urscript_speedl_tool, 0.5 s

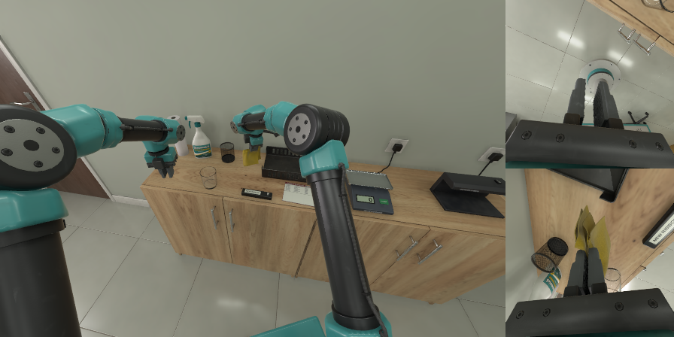R 3 520 769, -6 97 25, 28 26 -92, 3. L -331 491 553, 1 100 -1, 100 -1 10, 15. Camera 711, 0 65 76, 100 0 0

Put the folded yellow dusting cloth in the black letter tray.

speedl(in_tool([0.157, -0.040, 0.012, 0.20, -0.38, -1.12]), a=5) # right
rq_move(255) # right
speedl(in_tool([0.000, 0.000, 0.000, 0.00, 0.00, 0.00]), a=5) # left
rq_move(214) # left
